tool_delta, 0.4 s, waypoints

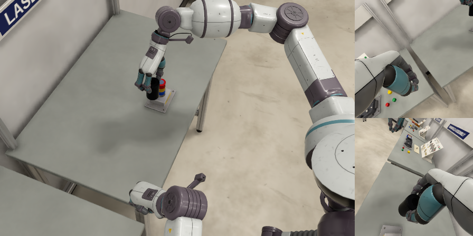R -55 1014 870, -1 100 0, -60 -1 -80, 45, tips 21 23 153, 30 89 155, 6 87 154. L -45 1011 376, -1 100 1, 89 1 -46, 0, tips 21 -51 153, 30 -66 154, 6 -64 154. Camera 1243, 3 82 57, 100 -4 0

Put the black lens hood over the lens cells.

R464406497501500494485t502512498i500492499m500497499 L500500499t500498499i500502500m500500500
